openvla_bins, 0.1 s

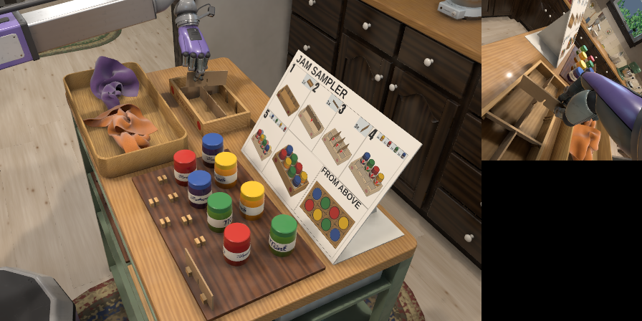R -122 -239 1325, -13 81 57, 45 56 -69, 0, tips 15 39 122, 24 53 121, 7 52 123, -8 28 65, -17 31 57. Base. Camera 769, 2 -78 -63

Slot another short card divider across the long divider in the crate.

128 130 130 128 128 128 0 128 128 128 128 128 128 128 128 128 128 128 128 128 128 128 128 128 128
